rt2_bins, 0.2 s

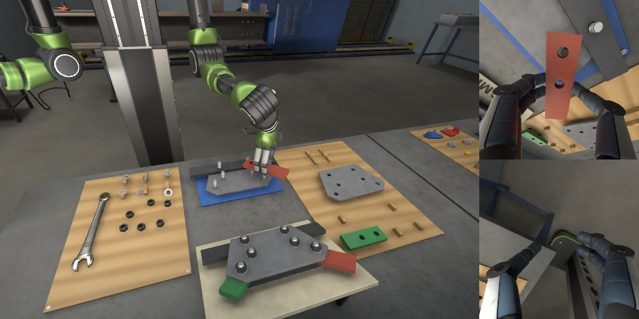R 354 -450 108, 0 0 -100, -82 -58 0, 55, tips 0 -37 146, 12 35 146, -12 35 146. L 503 362 75, 11 3 -99, -72 69 -6, 33, tips 0 25 145, 12 -25 146, -12 -25 146. Base. Camera 987 117 537, -74 24 -63, 28 96 4

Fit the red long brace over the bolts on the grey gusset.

0 128 128 128 128 128 128 143 128 128 128 128 128 128 128 128 128 128 128 127 127 136 127 219 128 128 128 128 128 128 128 128 128 128 128 128
